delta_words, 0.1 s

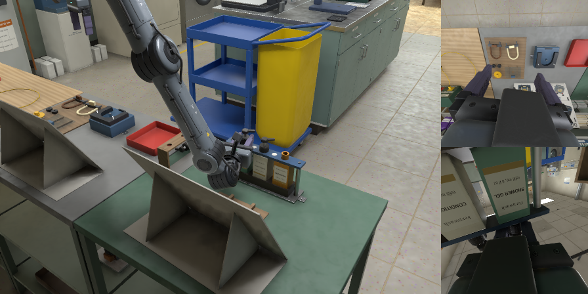R 72 635 1070, 35 -2 94, -94 0 35, 29. L -560 424 1590, 0 100 0, 69 0 -73, 94. Base. Camera 782, -1 53 85, 100 1 0

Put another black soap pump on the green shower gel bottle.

R left 2 near 2 tipaway 0 close 28 L left 1 near 1 tipaway 0 B500500500
